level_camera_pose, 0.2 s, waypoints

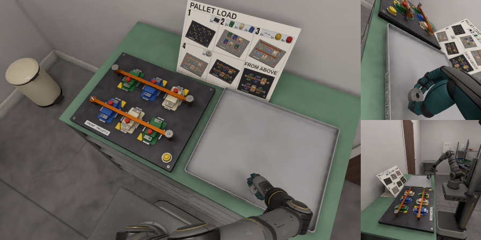R 194 819 137, 0 100 0, -29 0 96, 23, tips 13 22 104, 21 57 105, 6 57 105. Base. Camera 869, -6 90 44, 100 7 0
R548705284500600500471500596023t500500500i500500500m500500500 B500500500

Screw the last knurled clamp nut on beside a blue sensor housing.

R546703288500600500470500595008t502513496i499494499m500494499
